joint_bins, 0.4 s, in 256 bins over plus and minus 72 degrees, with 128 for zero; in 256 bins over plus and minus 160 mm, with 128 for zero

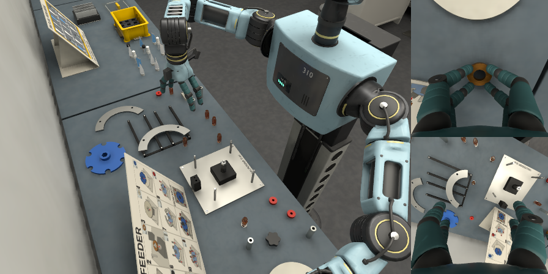R joints 100 58 -81 119 -77 102 133, 400 -201 1151, 0 0 -100, -34 94 0, 112, tips 19 -66 131, 19 66 131, -19 66 131, -19 -66 131. L joints 58 48 -65 58 72 -79 -83, 549 414 883, 0 0 -100, 0 100 0, 21, tips 19 19 130, 19 -19 130, -19 -17 130, -19 17 130. Torso joints 779. Base. Camera 666 448 1753, -31 -57 -76, -87 49 -2

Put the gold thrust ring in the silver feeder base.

128 128 128 128 128 128 128 255 128 128 128 128 128 128 128 128 128 128 128 128 130 137 131 155 129 116 145 13 128 126 127 128 133 125 128 132 126 128 124 126 128 128 128 128
